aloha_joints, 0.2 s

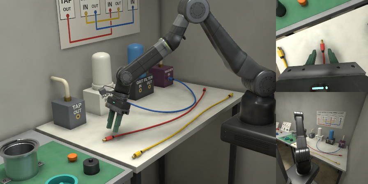R joints -54 51 73 13 39 -33, 462 493 53, 7 33 -94, 98 -21 0, 39. Torso joints 480. Camera -518 1388 640, 65 -70 -31, -74 -67 -3
[-0.938, 0.891, 1.274, 0.226, 0.672, -0.574, 0.36, 0.480]

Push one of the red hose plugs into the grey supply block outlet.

[-0.942, 0.942, 1.247, 0.238, 0.643, -0.594, 0.36, 0.480]
